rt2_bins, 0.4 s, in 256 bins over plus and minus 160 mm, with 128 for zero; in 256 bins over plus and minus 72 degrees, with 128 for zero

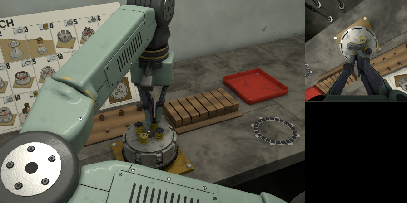R 649 6 116, 0 0 -100, 64 77 0, 6. Base. Camera 167 286 538, 71 -41 -57, -51 -86 -3

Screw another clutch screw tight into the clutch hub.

0 129 128 132 128 128 134 216 128 128 128
